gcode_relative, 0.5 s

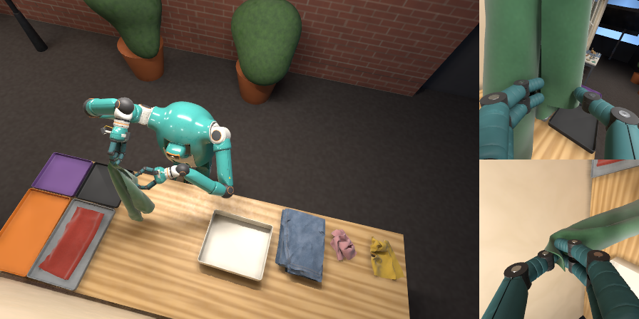R 463 -86 1492, 84 2 -54, -54 -1 -84, 0, tips 0 -4 145, 12 2 147, -12 2 146. L 418 -85 1210, 44 -89 -13, -87 -46 20, 40, tips 0 29 146, 12 -28 147, -12 -28 147. Base. Camera 854 498 2483, -48 -7 -87, -24 97 5

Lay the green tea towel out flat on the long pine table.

T2 G91 G1 X-4.2 Y4.4 Z-13.8 A-0.8 B-1.6 C-3.1 S39.3
